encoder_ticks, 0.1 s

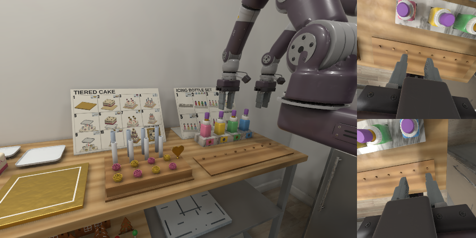R joints -9 21 32 93 0 33 8, 443 -127 209, 1 0 -100, 2 -100 0, 36. L joints -13 31 14 102 0 33 14, 450 101 213, 1 0 -100, 3 -100 0, 36. Torso joints 838. Base. Camera -160 608 376, 87 -39 -29, -40 -92 3
1942,2284,2415,3107,2045,2427,2141,36,1903,2402,2207,3205,2049,2422,2210,36,838,0,0,2048

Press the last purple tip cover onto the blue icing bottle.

1939,2252,2419,3137,2046,2430,2143,36,1912,2365,2220,3251,2047,2404,2203,36,838,0,0,2048
